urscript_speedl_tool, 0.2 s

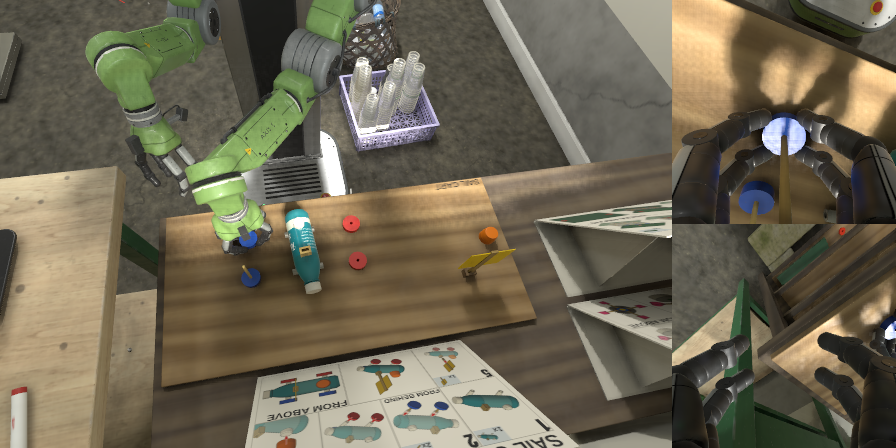R -323 659 391, 6 94 -33, 89 -20 -41, 61, tips 18 -38 146, 18 38 146, -18 38 147, -18 -37 146. L -162 714 280, 0 100 1, 88 -1 48, 21, tips 19 18 146, 18 -19 146, -18 -18 146, -18 18 146. Base. Camera 740, 4 91 41, 100 -5 0

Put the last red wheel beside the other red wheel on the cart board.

speedl(in_tool([0.000, 0.000, 0.000, 0.00, 0.00, 0.00]), a=5) # right
rq_move(132) # right
set_thumb([0.000, 0.000, 0.000]) # right
set_index([0.000, 0.000, 0.000]) # right
set_middle([0.000, 0.000, 0.000]) # right
set_ring([0.000, 0.000, 0.000]) # right
speedl(in_tool([0.000, 0.000, 0.000, 0.00, 0.00, 0.00]), a=5) # left
rq_move(207) # left
set_thumb([0.002, 0.015, 0.003]) # left
set_index([0.000, -0.013, 0.002]) # left
set_middle([0.000, -0.011, 0.000]) # left
set_ring([0.000, 0.014, 0.002]) # left
set_base([0.000, 0.000, 0.00])
